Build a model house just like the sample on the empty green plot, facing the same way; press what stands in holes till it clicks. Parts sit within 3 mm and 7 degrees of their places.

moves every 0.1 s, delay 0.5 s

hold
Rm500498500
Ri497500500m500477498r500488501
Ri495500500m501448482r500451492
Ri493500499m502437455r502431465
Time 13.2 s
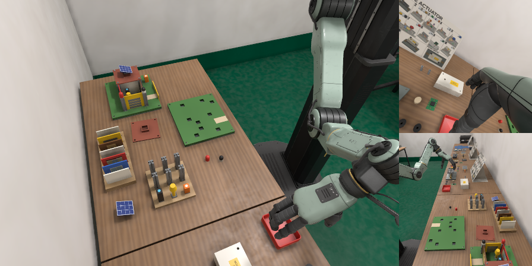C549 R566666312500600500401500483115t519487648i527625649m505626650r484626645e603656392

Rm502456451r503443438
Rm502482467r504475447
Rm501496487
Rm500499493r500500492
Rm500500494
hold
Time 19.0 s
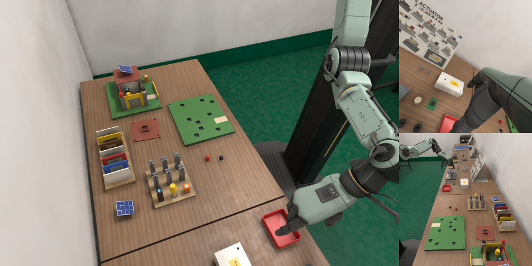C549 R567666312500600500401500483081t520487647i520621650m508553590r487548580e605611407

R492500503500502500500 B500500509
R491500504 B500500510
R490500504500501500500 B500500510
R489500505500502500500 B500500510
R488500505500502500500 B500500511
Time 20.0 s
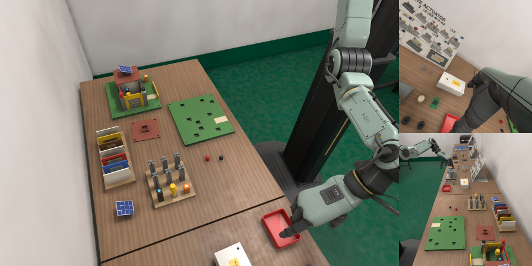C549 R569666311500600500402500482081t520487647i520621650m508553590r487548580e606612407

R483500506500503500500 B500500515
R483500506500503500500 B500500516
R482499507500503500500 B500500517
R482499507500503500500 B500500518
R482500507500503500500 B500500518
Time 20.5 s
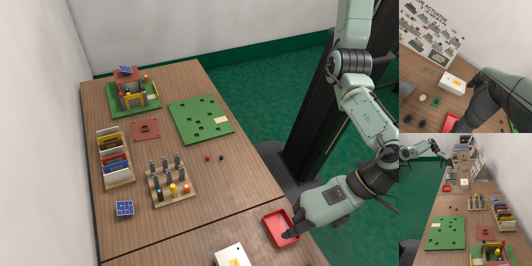C549 R570666310500600500402500481081t520487647i520621650m508553590r487548580e607613406

R480500508500504500500 B500500518
R479500508500504500500 B500500519
R478500508500504500500 B500500520
R478500508500504501500 B500500520
R478500509500504501500 B500500520
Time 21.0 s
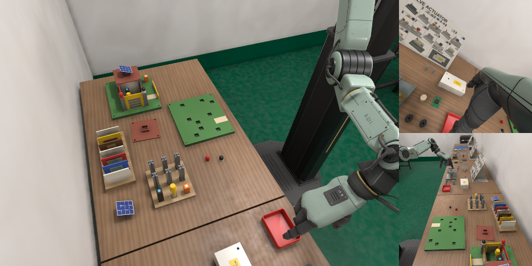C549 R571666310500600500402500480081t520487647i520621650m508553590r487548580e607614406

R477500509500504500500 B500500521
R476499509500504500500 B500500522
R476499509500504500500 B500500522
R475500509500504500500 B500500522
R475500509500504500500 B500500522
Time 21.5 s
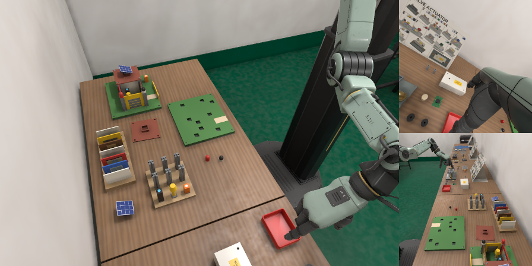C549 R572666310500600500402500480081t520487647i520621650m508553590r487548580e608615406

R474500510501504501500 B500500523
R474500510501505501500 B500500523
R474500510500505500500 B500500524
R474500510500505500500 B500500524
R473500510500505500500 B500500524
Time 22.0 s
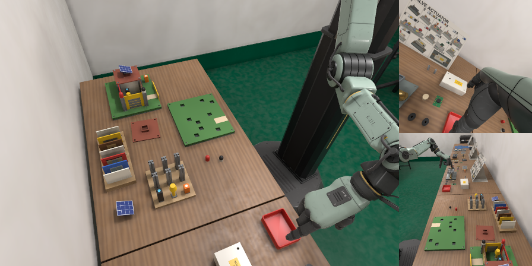C549 R572666309501600500402500479081t520487647i520621650m508553590r487548580e609616406

R472500510500505500500 B500500524
R472500510500504500500 B500500524
R472499510500504501500 B500500525
R472499510500505501500 B500500525
R472500510500505500500 B500500525
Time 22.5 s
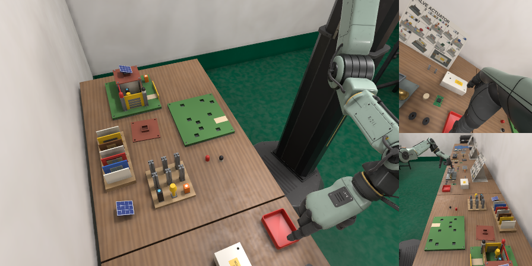C549 R573666309500600500402500480081t520487647i520621650m508553590r487548580e610616405

R471500511500505500500 B500500525
R471500511500505500500 B500500525
R471500510500505500500 B500500525
R471500510500505501500 B500500525
R471500511500505501500 B500500525
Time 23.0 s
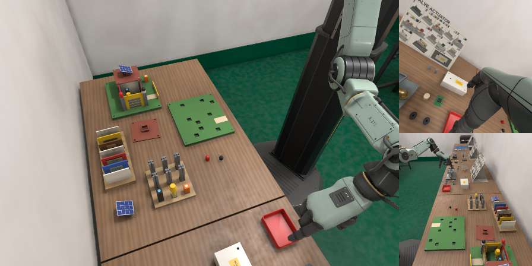C549 R574666309500600500402500479081t520487647i520621650m508553590r487548580e610617405

R471500511500505500500 B500500525
R471500510500505500500 B500500525
R471500510500505501500 B500500525
R471500510500505501500 B500500524
R471499511500505500500 B500500524
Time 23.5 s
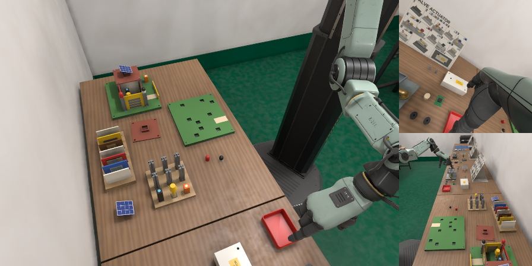C549 R574666309500600500402500479081t520487647i520621650m508553590r487548580e611618405

R471499511500505500500 B500500524
R472500510500505500500 B500500525
R473501510500505500500 B500500524
R473500510501505501500 B500500524
R472500510501505501500 B500500523
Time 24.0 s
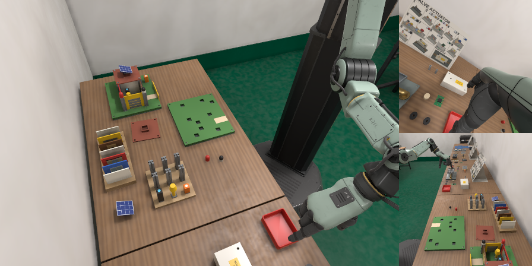C549 R573666309500600500402500479081t520487647i520621650m508553590r487548580e612619405

R472500510500505500500 B500500523
R472500510500504500500 B500500523
R473500510500504500500 B500500523
R474500510500505500500 B500500522
R474500509500505501500 B500500522
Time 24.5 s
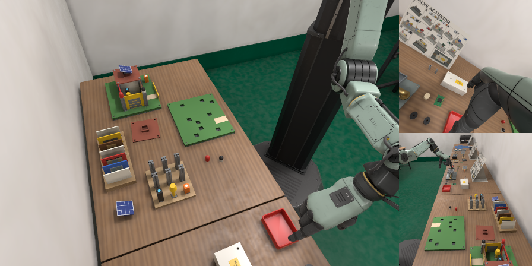C549 R574666309500600500402500479081t520487647i520621650m508553590r487548580e613619404

R474500509500504501500 B500500521
R475500509500504500500 B500500521
R475499509500505500500 B500500520
R476499509500504500500 B500500520
R476500509500504500500 B500500520
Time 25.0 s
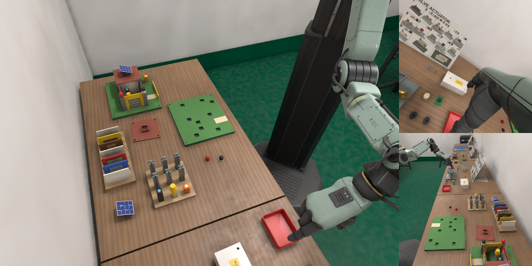C549 R573666309500600500402500479081t520487647i520621650m508553590r487548580e614620404

R477500508500504501500 B500500519
R477500508500504501500 B500500518
R478500508500504500500 B500500518
R479500508500504500500 B500500518
R480500508500504500500 B500500517
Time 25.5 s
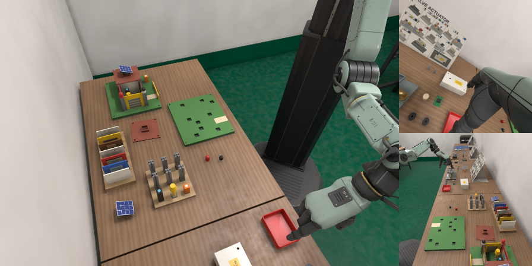C549 R573666309501600500402501479081t520487647i520621650m508553590r487548580e615620404

R480500508500503500500 B500500516
R480500507500503501500 B500500515
R481500507500503501500 B500500515
R482500506500503500500 B500500514
R482500506500503500500 B500500513
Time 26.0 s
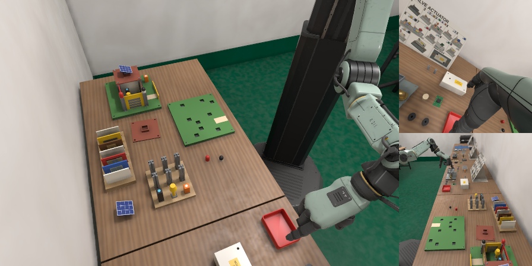C549 R572666310500600500402500480081t520487647i520621650m508553590r487548580e615620404

R483499506500503500500 B500500513
R485500506500503500500 B500500512
R486500505500503500500 B500500511
R486500505 B500500511
R487499505500502501500 B500500510
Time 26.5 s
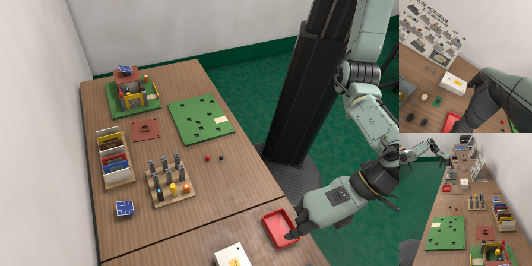C549 R571666310500600500402500480081t520487647i520621650m508553590r487548580e616621404

R488500505500503501500 B500500509
R488500505 B500500509
R489500504500502500500 B500500508
R490500503 B500500507
R491500503500501500500 B500500506
